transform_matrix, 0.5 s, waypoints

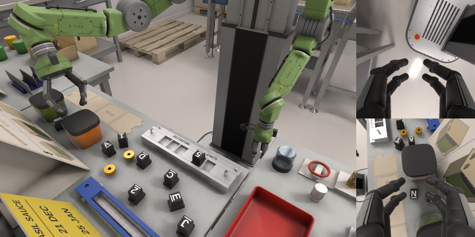R 619 -231 927, 10 54 -84, 98 -18 0, 42, tips 18 -29 147, 18 29 147, -18 29 147, -18 -29 147. L 127 194 577, 0 0 -100, -93 -36 0, 30, tips 18 23 147, 18 -23 146, -18 -23 146, -18 23 146. Base. Camera 844 365 1317, -59 -50 -64, -63 78 -3
right matrix: 0.150 0.984 0.101 0.619 0.824 -0.180 0.538 -0.231 0.547 0.003 -0.837 0.927; gripper: 0.042; thumb: 0.018 -0.029 0.147; index: 0.018 0.029 0.147; middle: -0.018 0.029 0.147; ring: -0.018 -0.029 0.147
left matrix: 0.365 -0.931 0.000 0.127 -0.931 -0.365 0.000 0.194 0.000 0.000 -1.000 0.577; gripper: 0.030; thumb: 0.018 0.023 0.147; index: 0.018 -0.023 0.146; middle: -0.018 -0.023 0.146; ring: -0.018 0.023 0.146
base: 0.000 0.000 0.000

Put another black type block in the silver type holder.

right matrix: 0.150 0.984 0.101 0.619 0.824 -0.181 0.538 -0.231 0.547 0.003 -0.837 0.904; gripper: 0.032; thumb: 0.018 -0.024 0.147; index: 0.018 0.022 0.146; middle: -0.018 0.022 0.146; ring: -0.018 -0.022 0.146
left matrix: 0.365 -0.931 0.000 0.127 -0.931 -0.365 -0.002 0.194 0.002 0.001 -1.000 0.577; gripper: 0.031; index: 0.018 -0.023 0.147; middle: -0.018 -0.023 0.147; ring: -0.018 0.023 0.147
